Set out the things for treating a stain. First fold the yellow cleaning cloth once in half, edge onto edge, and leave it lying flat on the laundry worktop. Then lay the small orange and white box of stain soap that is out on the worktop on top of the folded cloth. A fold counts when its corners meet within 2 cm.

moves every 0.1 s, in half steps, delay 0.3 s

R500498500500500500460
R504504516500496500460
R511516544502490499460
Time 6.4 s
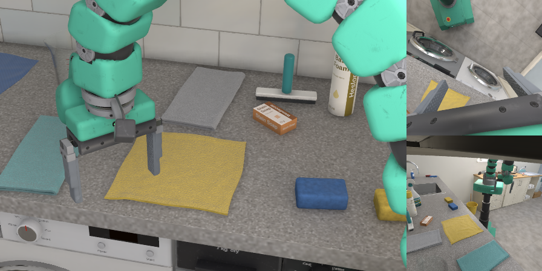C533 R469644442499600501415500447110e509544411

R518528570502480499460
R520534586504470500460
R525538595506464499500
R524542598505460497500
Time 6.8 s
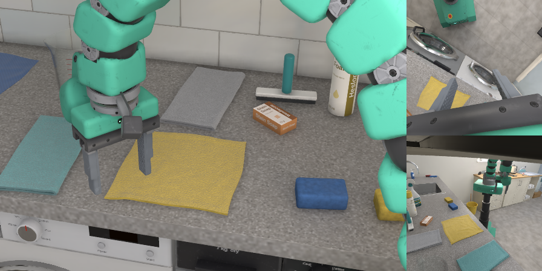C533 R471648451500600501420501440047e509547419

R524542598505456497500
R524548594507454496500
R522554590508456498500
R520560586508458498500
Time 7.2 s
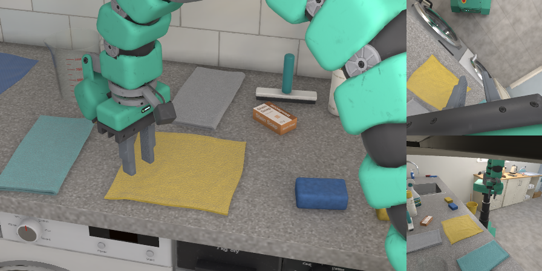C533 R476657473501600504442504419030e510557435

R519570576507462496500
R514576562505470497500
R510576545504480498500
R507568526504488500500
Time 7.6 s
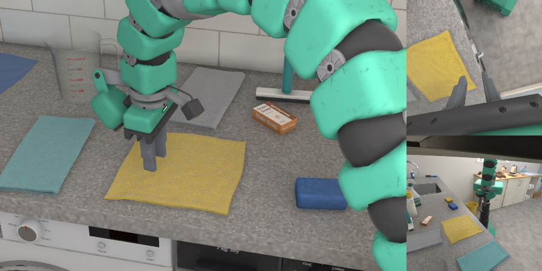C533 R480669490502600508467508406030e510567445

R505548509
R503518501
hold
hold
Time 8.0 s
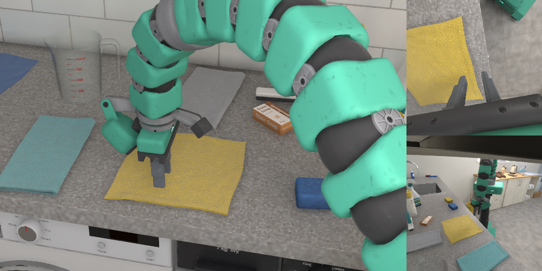C533 R482686499503600509480510403030e508581454

hold
hold
hold
R501494497
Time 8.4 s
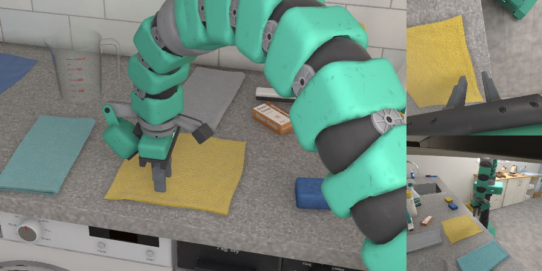C533 R482687499502599510480511403030e508582455

hold
hold
hold
R502524504
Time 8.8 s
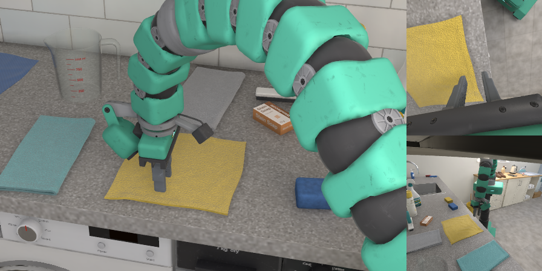C533 R482686498502599510480511403030e508582454

R505552509
R505560509
R505554504
R503540501
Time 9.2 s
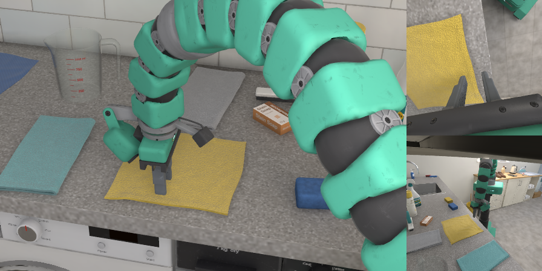C533 R482690499502599510480511403030e508583455

R500526500
R501510497
R501502497
hold
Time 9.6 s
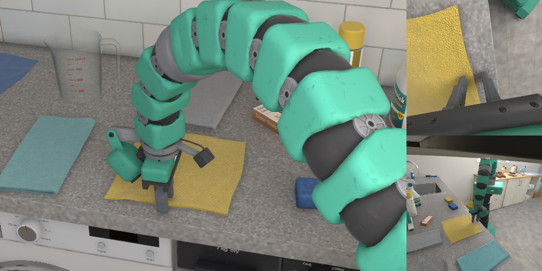C533 R482701501502599510480510403030e506593458

hold
R502502499500500500470
hold
hold
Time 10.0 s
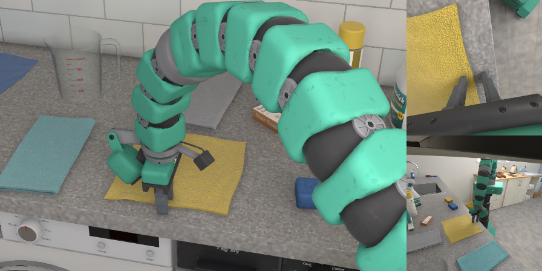C533 R482702501502599510480511403030e506594459

hold
hold
hold
R503504496
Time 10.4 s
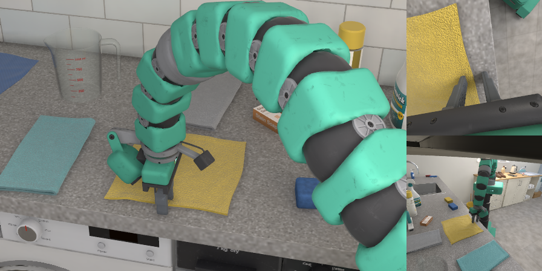C533 R482702501502599510480510403030e506594459

hold
hold
hold
R505484509
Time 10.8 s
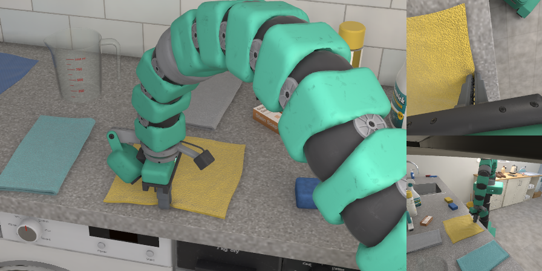C533 R482701501502599511480511403004e506593458

R507464526500500500500
R511458546504500503500
R513458565507500505500
R515464578507498505500
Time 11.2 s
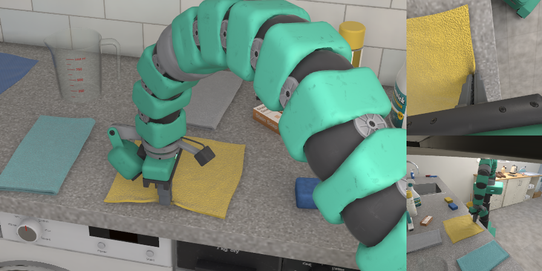C533 R483698503502599511480511403003e507591459

R515472578507498505500
R515480580513500507500
R519488580513500507500
R518490583513498507500
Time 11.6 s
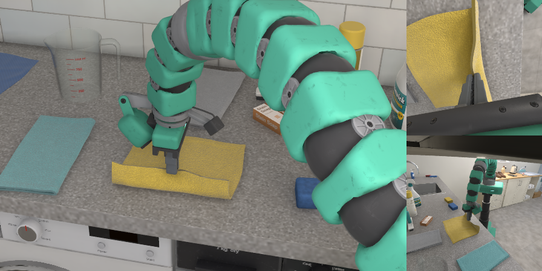C533 R486691517498599514480513403003e511591463

R518496583510498506500
R516502582510498506500
R515506580510500506500
R515520564
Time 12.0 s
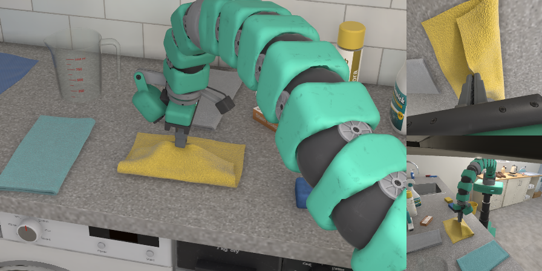C533 R490689537492597521480519404003e515600472

R510528549
R505532527
R503530510
R500514500
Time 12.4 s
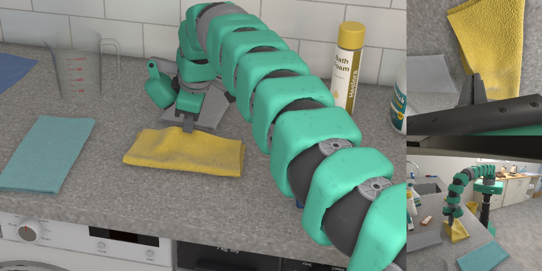C533 R493692551490597524479522405003e516611478

hold
R501498497
hold
hold
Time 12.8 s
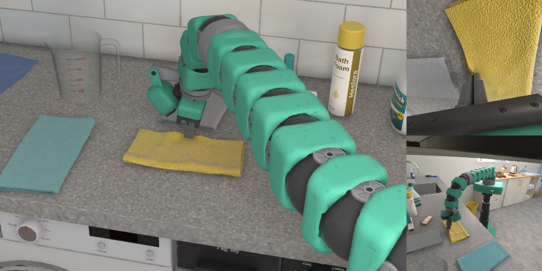C533 R493697554490596525480523405003e517620480

hold
R500496500502500499517
hold
hold
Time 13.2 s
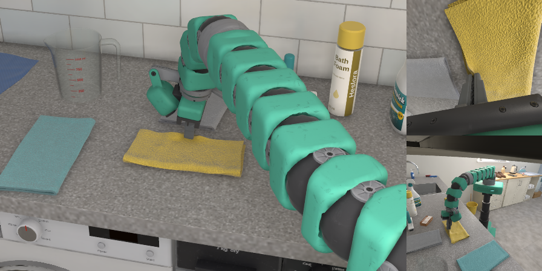C533 R493697553490596525480523405003e517619480

hold
hold
hold
R508468494500500500540
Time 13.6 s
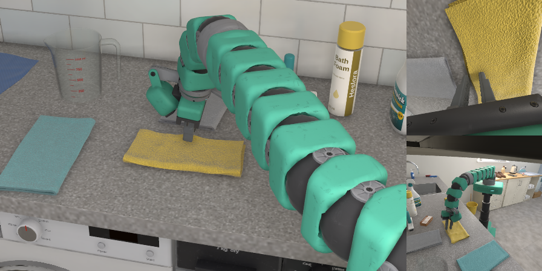C533 R493697554490596526480523405020e517619480

R517440489501500502540
R537426494502508508535e528432490
R557434506499520512500e548446493
R571452524501530520500e560468507
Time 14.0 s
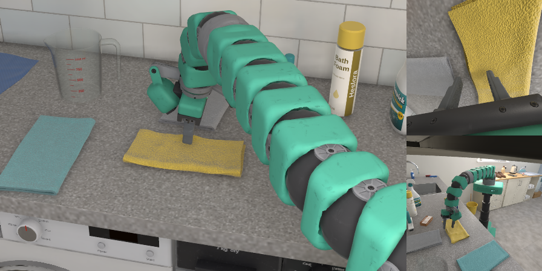C533 R494691553489596527480524405060e518612479

R581476535499538525500e571494515
R585492542500544530500e576512517
R586494543500544531500
R586492543500542531500
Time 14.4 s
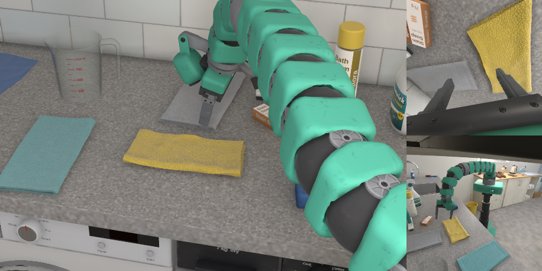C533 R507681556483594530461521411084e527604479

R587494545499538528500
R581500544499526521500
R571508537501516515500
R555526528500508509500
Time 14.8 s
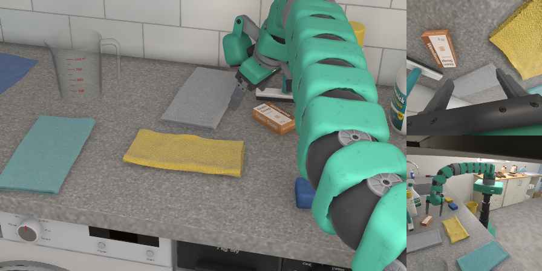C533 R526680566472589536430507429084e544608483

R535536516
R514526506
hold
R500494500
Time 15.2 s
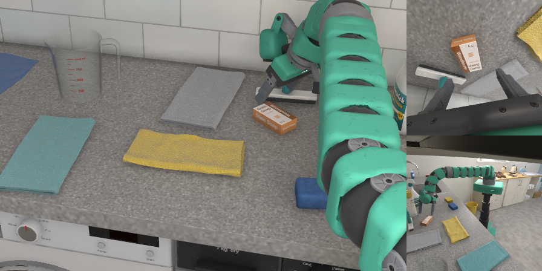C533 R540686574468587538423499437084e558620489

hold
R500500500
R499516498
R497534499
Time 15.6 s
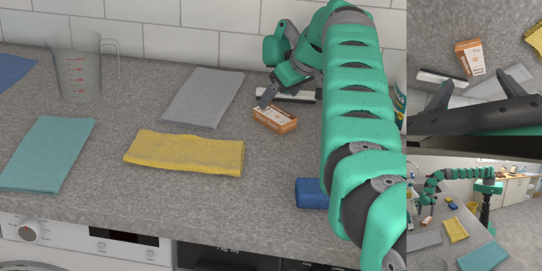C533 R541687574468587539423500436084e559621489

R497540499
R501538497
R501530497
R501522497
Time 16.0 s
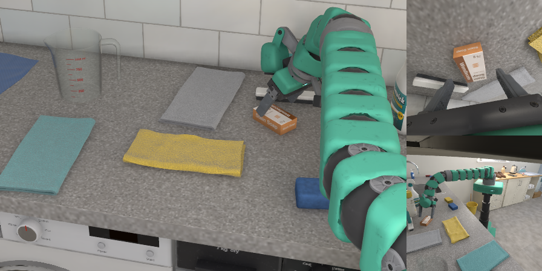C533 R540694575468587539423500436084e558626490

R501512497
hold
hold
hold
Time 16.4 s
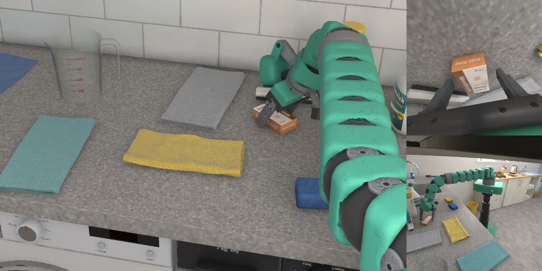C533 R540699574468586539423500436084e558629490

R502498499500500500460
R502498499500500500460
R502496499500500500460
R502496499500500500460
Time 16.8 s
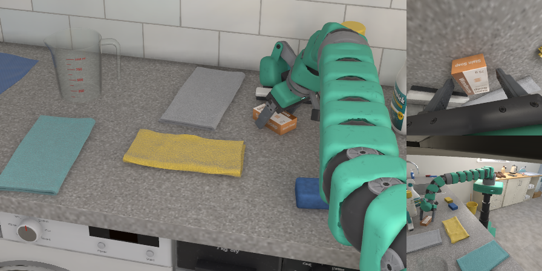C533 R540699574468586539423500436080e558629490

R502496499500500500490
R499496498500500500490
R499496498500500500490
hold
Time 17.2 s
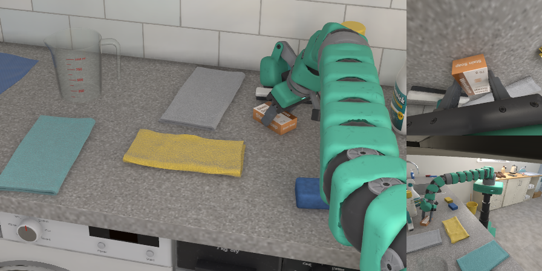C533 R540699574468587539423500436049e559630490

hold
hold
hold
R499468498
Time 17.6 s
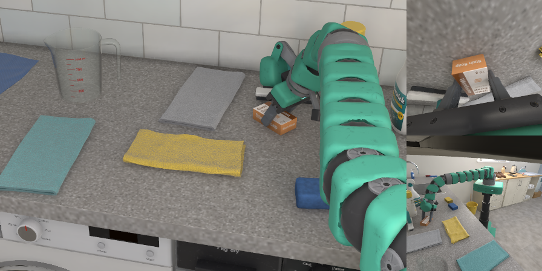C533 R540699574468587538423500436049e559630490

R495440496
R481422485499492498500
R465420475499484498500e479446486
R440438462497474499500e471452488
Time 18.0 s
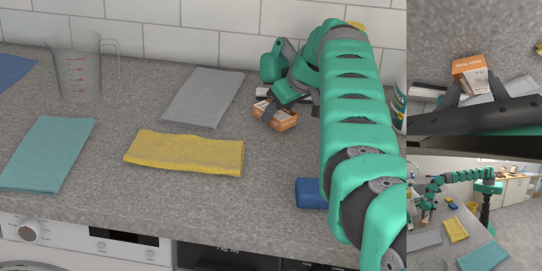C533 R540693574468586539423500436049e558624489

R421468451496466497500e463460490
R411484445496460497500e460470489
R410490443497456499500
R411498442498456501500
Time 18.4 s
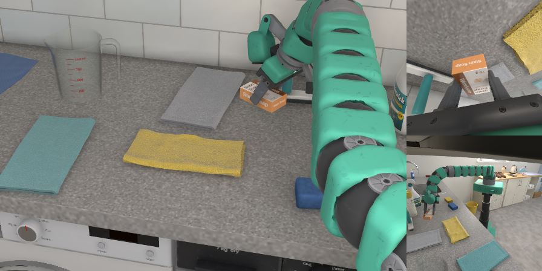C533 R530682568464587533433501426049e554615487

R411500442499456503500
R410502443499460503500
R417512448500468504500
R435532457500478504500
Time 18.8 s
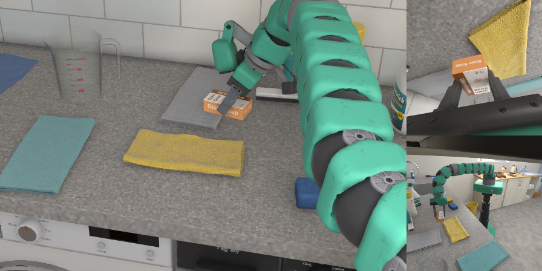C533 R510681556456588520460501408049e546609484

R455550469499488503500
R473552483
R489542492
R498528496
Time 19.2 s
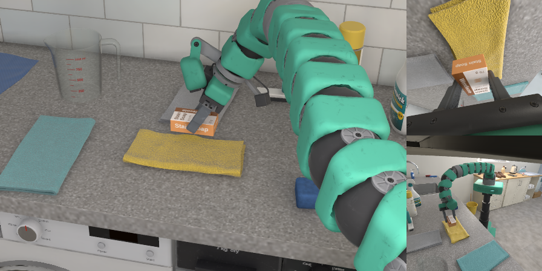C533 R494686546451587510480500402049e538609483

R501518497
R501508497
hold
hold
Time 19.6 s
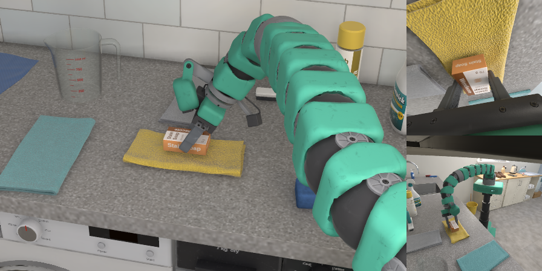C533 R491696545451587510481500402049e536615483

hold
R501498497500498500523
hold
hold
hold
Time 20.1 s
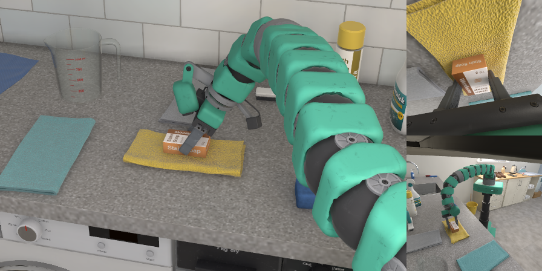C533 R491697544451587510481500402049e536616483

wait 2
R508484498
R521460496
R532436488
R539420480
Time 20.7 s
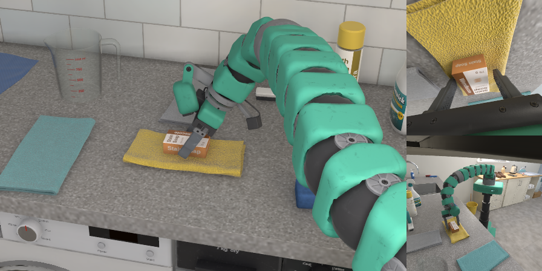C533 R492697544451587509481500402072e536615483

R539416471
R532420461
R524430459
R520442460
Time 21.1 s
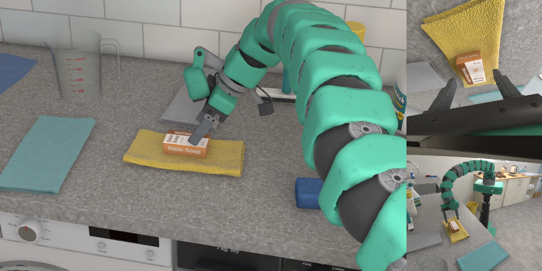C533 R499683542451586511481501402072e544599480

R513458473
R505480484
hold
hold
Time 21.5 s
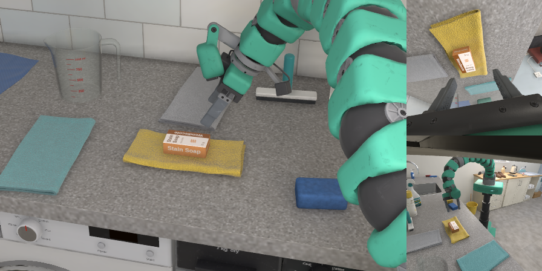C533 R504670534451586511481501402072e549586474

hold
hold
hold
hold
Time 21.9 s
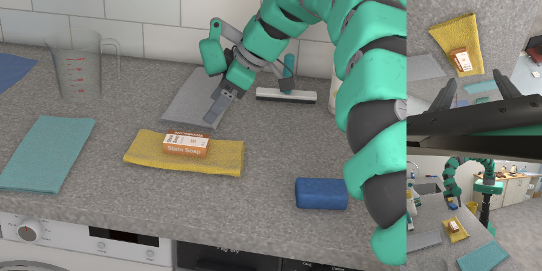C533 R504668532451587510481500402072e550584473

hold
hold
hold
hold
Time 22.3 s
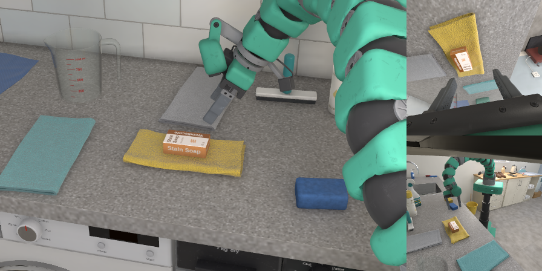C533 R504668532451587510481500402072e550584473

hold
hold
hold
hold
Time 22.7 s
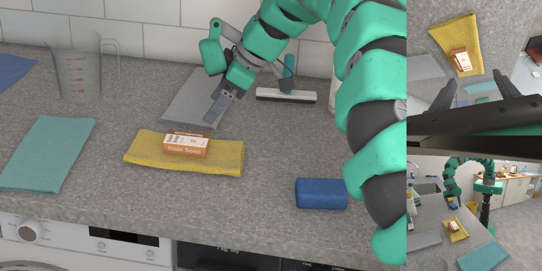C533 R504668532451587510481500402072e550584473

done
